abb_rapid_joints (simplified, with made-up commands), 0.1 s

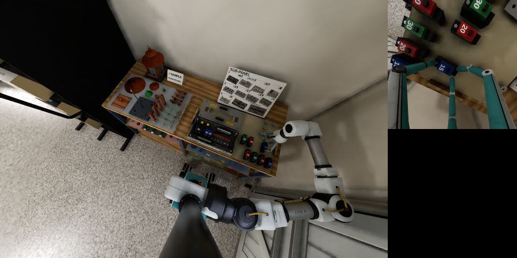R joints 88 71 -84 94 -92 91 -155, 514 -391 73, 0 0 -100, 100 -4 0, 51, tips 0 -56 199, 17 10 199, -17 10 200. Torso joints 310. Base. Camera 88 10 990, 35 14 -93, 36 -93 -1
MoveAbsJ [87.9,70.8,-83.8,93.9,-92.4,90.7,-154.6], v10, fine, tool0;
g_MoveTo 50.7;
Set_thumb [0.0,-55.7,199.4];
Set_index [17.2,9.7,199.4];
Set_middle [-17.3,9.7,199.7];
Set_torso [309.9];
Set_base [0.0,0.0,0.0];

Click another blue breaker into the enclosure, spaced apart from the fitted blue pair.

MoveAbsJ [87.5,70.9,-83.9,94.2,-92.6,90.1,-154.5], v30, fine, tool0;
g_MoveTo 50.5;
Set_thumb [0.0,-55.7,199.6];
Set_index [17.2,9.8,199.3];
Set_middle [-17.2,9.6,199.7];
Set_base [0.0,0.1,0.0];
